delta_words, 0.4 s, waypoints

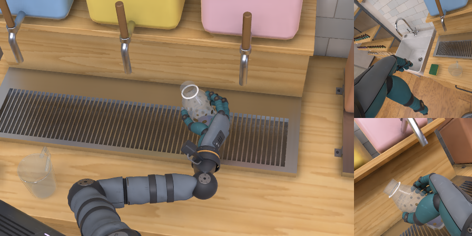R -12 1115 861, -46 19 86, 83 -26 50, 58, tips 15 12 124, 21 84 126, 4 84 125, -12 84 122, -27 87 109. L -448 796 566, 0 100 0, 57 0 -82, 96, tips 15 12 123, 21 -106 124, 4 -106 125, -13 -107 122, -28 -104 102. Camera 1257, -4 80 59, 100 5 0

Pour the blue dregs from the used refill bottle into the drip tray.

R right 5 down 2 near 2 tipnear 2 tipright 17 close 15t501517498i500491499m500495500r500498500l500500500 L right 0 tipaway 0
